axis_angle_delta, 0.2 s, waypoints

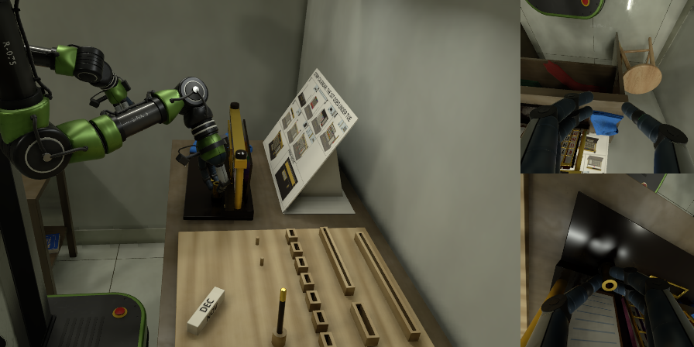R 453 -37 857, 16 15 -98, -47 88 6, 8, tips 0 -13 145, 12 11 145, -12 12 146. L 228 295 882, 48 -1 -88, 1 100 -1, 39, tips 0 29 145, 12 -28 146, -12 -28 147. Base. Camera 386 -996 1423, 16 86 -48, 99 -14 7

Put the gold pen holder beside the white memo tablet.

right position: 0.0 -0.1 -0.5; gripper: 0.0; thumb: 0.0 1.1 -0.4; index: 0.0 -0.8 -0.3; middle: 0.0 -1.2 -0.5
left gripper: 3.9; thumb: 0.0 -0.1 0.0; index: 0.0 0.0 0.0; middle: 0.0 0.0 -0.1
base: 0.0 0.0 0.0
